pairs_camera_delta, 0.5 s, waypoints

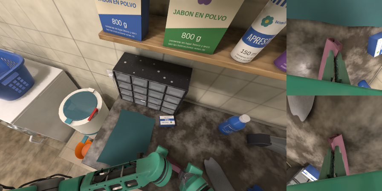R 209 377 586, 14 30 94, -46 87 -20, 5. L 81 314 622, 15 29 94, 46 -87 20, 6. Base. Camera 753, 0 -53 -85

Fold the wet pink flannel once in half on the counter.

R: position x=-14 y=+36 z=+10 rotation rx=+10.2 ry=+4.5 rz=-2.9 grip=-1 | L: position x=-14 y=+37 z=+11 rotation rx=+9.8 ry=+4.5 rz=-2.9 grip=-6 | base forward=+0 left=+0 turn_left=+0.0
